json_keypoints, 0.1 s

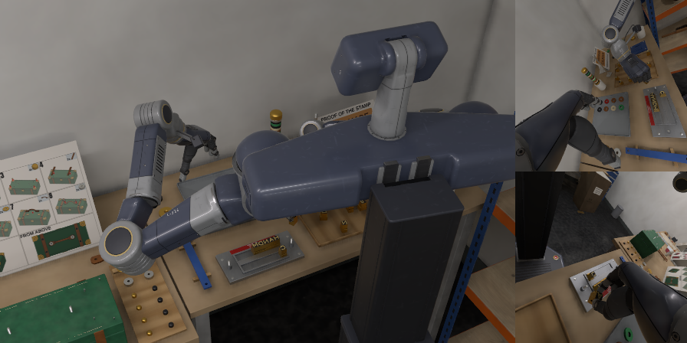R 379 55 899, 0 0 -100, -68 73 0, 3, tips 15 35 124, 16 60 125, 6 45 62, -10 43 56, -22 42 51. L 404 301 1106, 0 0 -100, -63 78 0, 96, tips 15 12 123, 21 -106 124, 4 -106 125, -13 -107 122, -28 -104 102. Base. Camera -804 438 2147, 73 -17 -66, -23 -97 0
{"right": {"points": [379.3, 55.7, 1019.0, 386.9, 47.0, 899.0, 371.3, 63.7, 899.0], "thumb": [15.0, 34.5, 124.4], "index": [15.5, 60.2, 125.1], "middle": [6.2, 44.6, 62.5], "ring": [-10.1, 42.5, 56.0], "little": [-21.9, 41.8, 51.2]}, "left": {"points": [404.1, 301.2, 1225.9, 367.3, 346.4, 1106.0, 439.8, 255.9, 1105.7], "thumb": [15.0, 12.0, 123.1], "index": [21.1, -105.7, 124.2], "middle": [4.0, -106.2, 125.3], "ring": [-12.6, -106.9, 121.5], "little": [-28.2, -104.4, 102.2]}, "base": [0.0, 0.0, 0.000]}

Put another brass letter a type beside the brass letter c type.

{"right": {"points": [357.5, 79.4, 1019.0, 366.5, 74.9, 899.0, 348.3, 83.2, 899.0], "thumb": [16.2, 47.9, 120.0], "index": [18.1, 46.5, 120.3], "middle": [6.1, 44.2, 62.7], "ring": [-10.6, 42.1, 56.5], "little": [-21.3, 41.1, 51.3]}, "left": {"points": [404.2, 301.4, 1225.6, 367.2, 346.5, 1105.8, 439.8, 256.0, 1105.5]}, "base": [0.0, 0.1, 0.000]}
